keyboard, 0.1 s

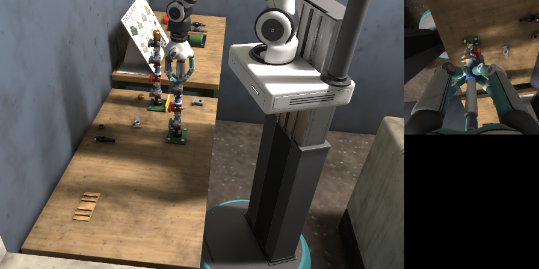R -51 664 1238, 0 100 0, -33 0 94, 19, tips 0 -18 146, 16 -5 147, 10 14 147, -10 14 146, -17 -6 147. Base. Camera 937, 3 60 80, 100 -6 0

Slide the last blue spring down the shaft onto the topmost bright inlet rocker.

> thumb 0 -1 0 index 2 -1 0 middle 1 1 0 ring -1 1 1 little -2 0 0
